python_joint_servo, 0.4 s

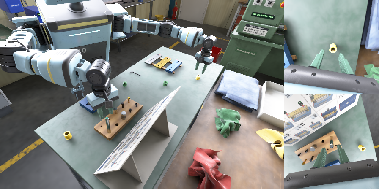R joints 120 17 -101 68 -78 86 45, 590 -106 161, 0 0 -100, 8 -100 0, 34. L joints 98 62 -77 43 84 -87 -105, 507 660 78, 0 0 -100, 100 8 0, 46. Torso joints 458. Base. Camera 1017 -244 660, -59 45 -67, 57 82 4
right.servo_j([2.094, 0.294, -1.769, 1.181, -1.361, 1.502, 0.785])
right.gripper.move(0.034)
left.servo_j([1.708, 1.078, -1.340, 0.756, 1.472, -1.525, -1.826])
left.gripper.move(0.046)
torso.move(0.458)
base.move(0.000, 0.000, 0.000)

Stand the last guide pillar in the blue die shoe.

right.servo_j([2.089, 0.295, -1.771, 1.187, -1.368, 1.493, 0.790])
